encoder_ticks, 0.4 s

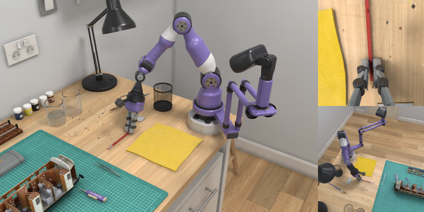R joints 15 23 126 -18 20 128, 305 -1 16, 24 24 -94, 71 -71 0, 6. Camera 400 1119 807, -16 -84 -52, -98 18 0
2218,2305,3487,1840,2271,3502,6

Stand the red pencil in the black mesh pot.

2228,2204,3467,1891,2398,3474,0
